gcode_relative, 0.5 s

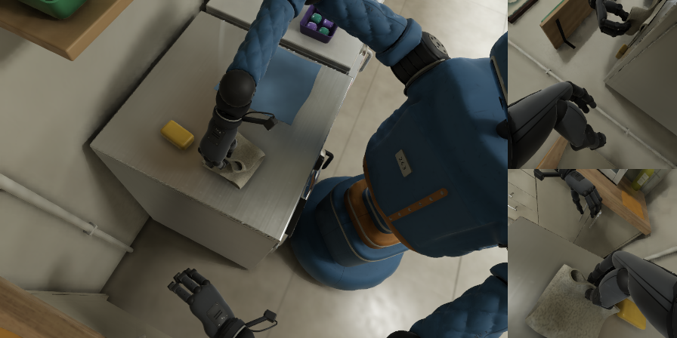R 592 -210 910, -22 -14 -97, 82 51 -26, 2, tips 16 38 123, 24 57 125, 6 55 123, -13 51 121. L 759 60 834, 47 -46 -75, -22 77 -60, 52, tips 17 -12 124, 27 -81 124, 6 -81 124, -16 -81 121. Camera 694 107 1618, -21 -34 -92, -94 32 9

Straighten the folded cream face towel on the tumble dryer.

T1 G91 G1 X5.3 Y5.7 Z-5.4 A-0.5 B1.3 C1.3 S0.0
T2 G91 G1 X0.0 Y0.1 Z0.0 A0.0 B0.0 C0.0 S51.9
